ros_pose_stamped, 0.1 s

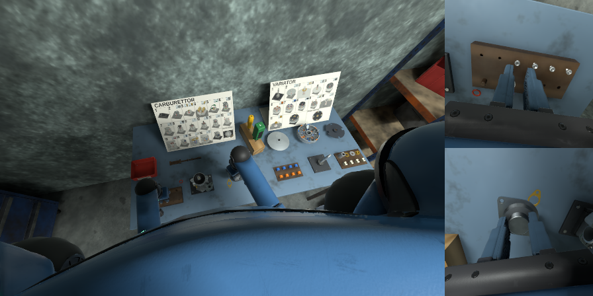R 352 -134 108, 0 0 -100, -40 92 0, 30. L 309 236 64, 0 0 -100, -1 100 0, 19. Base. Camera 93 -13 930, 45 -9 -89, -20 -98 0
right_pose: {position: {x: 0.3516, y: -0.1344, z: 0.1075}, orientation: {x: 0.205, y: -0.979, z: 0.000, w: 0.001}}
right_gripper: {position: 0.0300}
left_pose: {position: {x: 0.3088, y: 0.2361, z: 0.0639}, orientation: {x: -0.006, y: 1.000, z: 0.002, w: 0.001}}
left_gripper: {position: 0.0186}
base: {forward: 0.0000, left: 0.0000, turn_left: 0.000}

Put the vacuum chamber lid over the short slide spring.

right_pose: {position: {x: 0.3512, y: -0.0914, z: 0.1293}, orientation: {x: 0.281, y: -0.960, z: -0.006, w: 0.003}}
right_gripper: {position: 0.0223}
base: {forward: 0.0000, left: -0.0001, turn_left: 0.000}
